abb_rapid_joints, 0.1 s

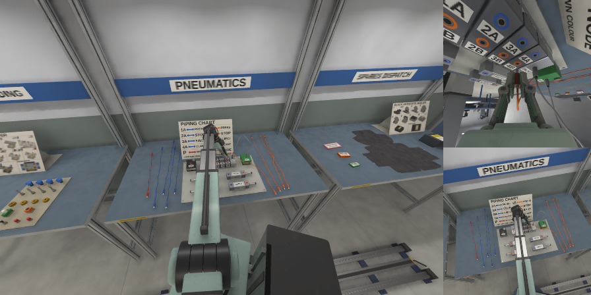R joints 72 86 141 154 -30 -104 120, 158 -683 100, -56 14 -82, -25 -97 0, 10. Torso joints 712. Base. Camera -23 88 852, 20 -74 -65, -96 -27 0
MoveAbsJ [71.9,85.8,140.6,154.0,-30.0,-104.3,120.0], vmax, fine, tool0;
g_MoveTo 10.4;
Set_torso [712.4];
Set_base [0.0,0.0,0.0];

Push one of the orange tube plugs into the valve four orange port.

MoveAbsJ [71.9,85.5,141.3,154.6,-29.9,-104.0,120.1], vmax, fine, tool0;
g_MoveTo 0.0;
